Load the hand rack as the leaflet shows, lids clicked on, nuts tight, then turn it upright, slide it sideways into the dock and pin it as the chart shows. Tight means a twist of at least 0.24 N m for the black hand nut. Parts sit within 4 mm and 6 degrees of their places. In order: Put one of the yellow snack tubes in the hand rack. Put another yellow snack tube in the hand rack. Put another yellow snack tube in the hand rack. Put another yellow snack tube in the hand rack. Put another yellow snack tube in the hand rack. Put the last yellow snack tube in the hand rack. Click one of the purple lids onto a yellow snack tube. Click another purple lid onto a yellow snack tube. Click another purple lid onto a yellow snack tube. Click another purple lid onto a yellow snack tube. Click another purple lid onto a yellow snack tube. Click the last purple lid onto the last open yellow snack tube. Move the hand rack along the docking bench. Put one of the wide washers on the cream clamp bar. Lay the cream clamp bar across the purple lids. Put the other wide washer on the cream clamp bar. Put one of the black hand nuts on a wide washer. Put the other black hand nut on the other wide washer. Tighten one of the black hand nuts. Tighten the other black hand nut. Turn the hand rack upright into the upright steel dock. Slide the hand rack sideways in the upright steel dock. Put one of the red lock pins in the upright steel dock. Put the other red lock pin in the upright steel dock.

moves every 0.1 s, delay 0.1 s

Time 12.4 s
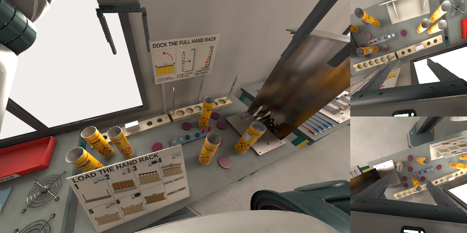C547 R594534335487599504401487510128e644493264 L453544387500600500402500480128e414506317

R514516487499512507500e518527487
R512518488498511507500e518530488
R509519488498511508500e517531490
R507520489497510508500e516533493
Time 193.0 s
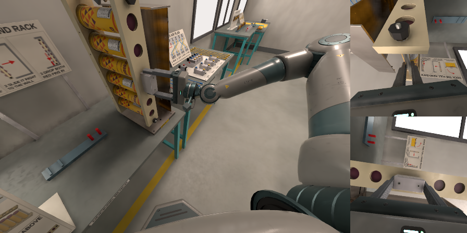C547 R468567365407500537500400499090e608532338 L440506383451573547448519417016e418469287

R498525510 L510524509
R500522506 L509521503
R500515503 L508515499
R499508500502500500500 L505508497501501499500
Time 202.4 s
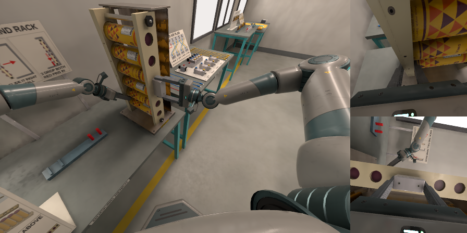C547 R477581379409500541500400500090e614545337 L420623410540571558582500443034e361548297

R519499527e510509494 L522498528501500500500e519510518
R518499524e507506495 L520498524e525508523
R515499520 L516498520e523506521
R511498516 L513498516e519506517
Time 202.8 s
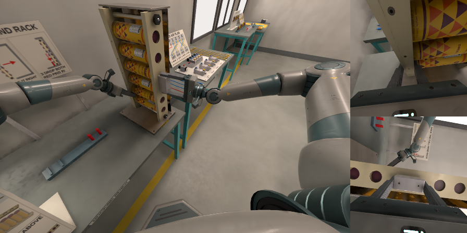C547 R483581387409500540500400500090e619549333 L426623419540571558582500443034e368551304

R508498512 L510498512
R505498508 L507498508
hold
R501498501
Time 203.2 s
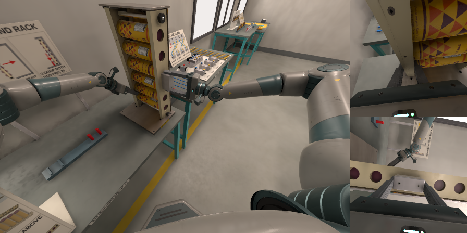C547 R486581392409500541500400500090e620550332 L430623423540571558582500443034e373551307

hold
hold
hold
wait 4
R501501501500502500520 L503498500501500500514
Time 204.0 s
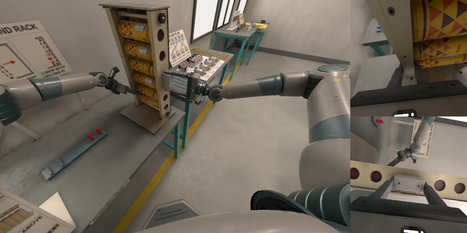C547 R486581392409500541500400500090e621550333 L430623424540571558582500443034e373551308

hold
hold
L499499499
R504500495 L496494495
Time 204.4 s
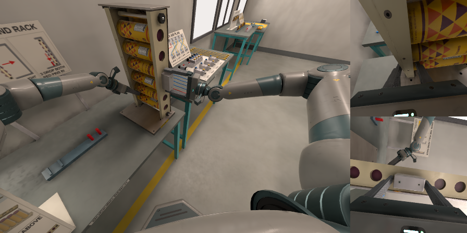C547 R486581393409500543500400500110e620550332 L431623424540571558582500443048e373551308

R514499490 L491486488
R526499485 L485477477
R536498481 L476472464
R541498479 L468476452
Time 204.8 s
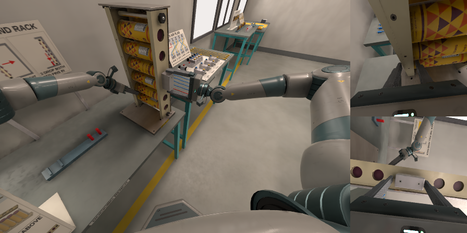C547 R492581390410500543500400500110e627550327 L428619420540571559582501443048e368546303

R542499478e534502467 L462487442
R540499479 L458499437
R536499481 L456505434
R528500485 L455507434499501499486
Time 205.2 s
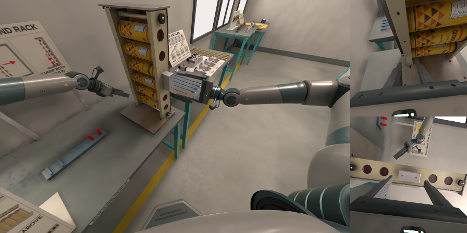C547 R504581385410500543500400500110e635551319 L417615405539571559583501444048e356542291

R517499491 L456508433e462506437
R507499495 L456508433
L456509434
L456509434500500500500
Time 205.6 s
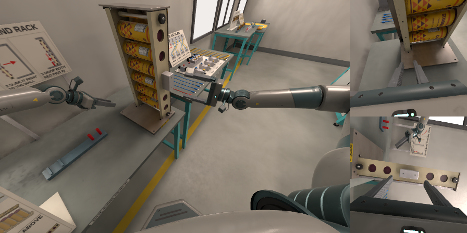C547 R511581381410500543500400500110e641551312 L402617384540570559582500443034e342543270

L456508434
L456507433
L456507433
L457509434
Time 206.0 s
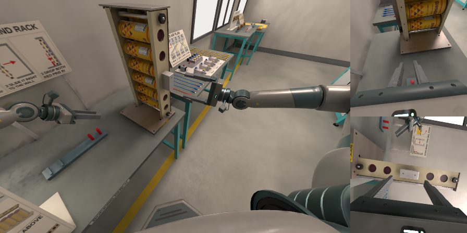C547 R511581381410500543500400500110e641551312 L388620363540570559583501443034e334548246

L457511435
L463517444
L475529461
L489538481
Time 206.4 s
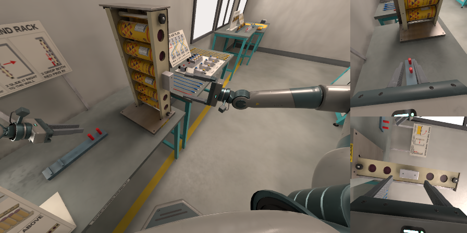C547 R511581381410500543500400500110e641551313 L373623343540570559582501443034e331553222

L500539498
L505531506e499502521
L504518505
L502506502
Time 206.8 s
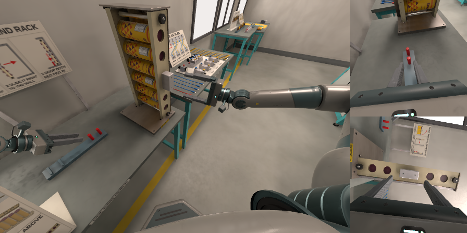C547 R511582382410500543500400500110e641551313 L371636339541570558582500443034e332555222

hold
hold
hold
hold
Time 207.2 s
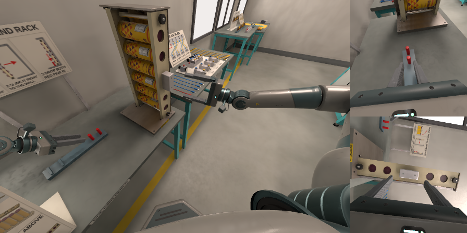C547 R511582381410500543500400500110e641551313 L372638340540570559582500443034e331555224

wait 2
R501499500 L501499500
hold
R501499500
hold
L500499499
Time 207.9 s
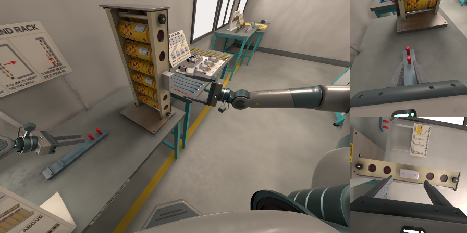C547 R511582382410500543500400500110e641551313 L372638340540570558582500443034e331555224

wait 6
L506506504
L511514509499500500500
L515520514
L514520516
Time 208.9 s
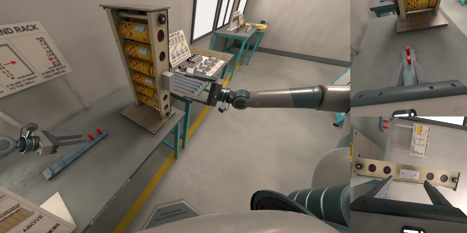C547 R511582382410500543500400500110e641551313 L373640341540570558582500443034e331555226

L509514511
hold
L502501501
hold
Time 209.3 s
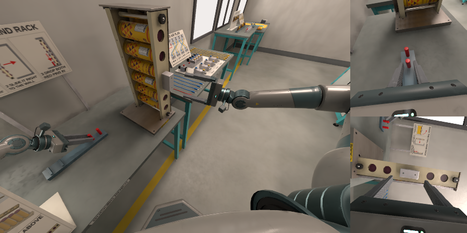C547 R511582382410500543500400500110e641551313 L376645345540571558582499443034e332556233

hold
L500499500500500500473
hold
hold
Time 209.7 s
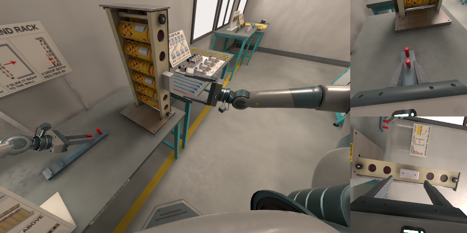C547 R511582382410500543500400500110e641551313 L376645345540571558582500443032e332556234

hold
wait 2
L501484499
L502469499
L507453501
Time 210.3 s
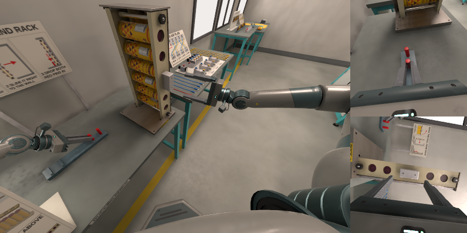C547 R511582382410500543500400500110e641551313 L376643345540571558582499443014e332555232

L516448503
L536460509
L556477515
L573494520e507486552
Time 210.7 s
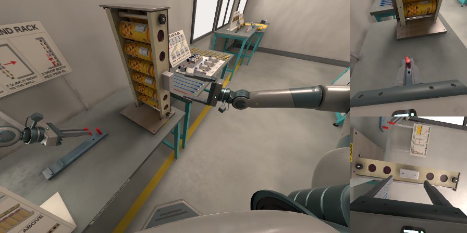C547 R511582382410500543500400500110e641551313 L380630347540571558582500443014e332553231

L580502522e510490563
Re499501502 L582505521e514497567
L582506520e517510567
Re499501502 L582506520e521519567
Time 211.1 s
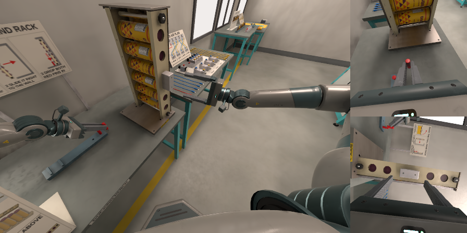C547 R511581382410500543500400500110e641551313 L404629353540571557582500443014e334549248

L582506521e526524568
L582506522e532528569
L581506522e538529569
L580507521e542528567
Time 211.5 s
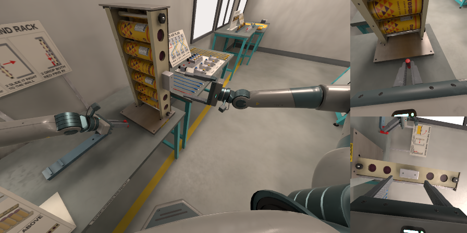C547 R511582382410500543500400500110e641551313 L434632361540572557582500443014e345558276

L577506520e547527564
L566504517e541521552
L551503513e535515540
L530502507
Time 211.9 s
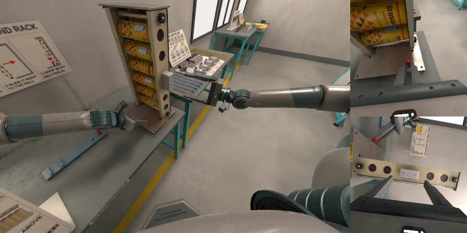C547 R511581381410500543500400500110e641551312 L456634367540571557582499443014e356564291

hold
hold
L500499499
hold
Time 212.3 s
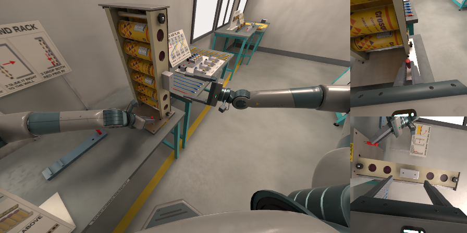C547 R511581381410500543500400500110e641551312 L464635369540571558582500443014e361566296

hold
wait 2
L498499498
hold
hold
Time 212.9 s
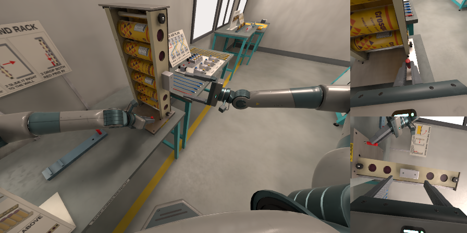C547 R511581381410500543500400500110e641551312 L464635369540571558582500443014e361566296

hold
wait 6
L506501508
L512503517
L519505527501500500500
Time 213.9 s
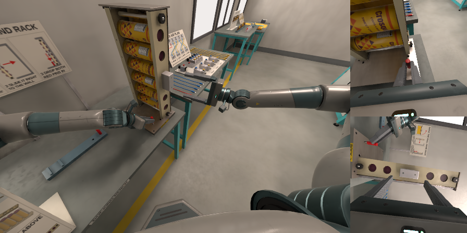C547 R511581381410500543500400500110e641551312 L464635369540571558582500443014e362566297

L522506531e526504524
L521506531e528504524
L519505527e525502521
L512507518e518504514
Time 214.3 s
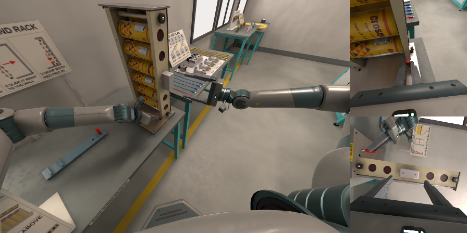C547 R511581381410500543500400500110e641551312 L471637379540571558582500443014e369567304

L506510509
L501512502
L500513499
L499513499
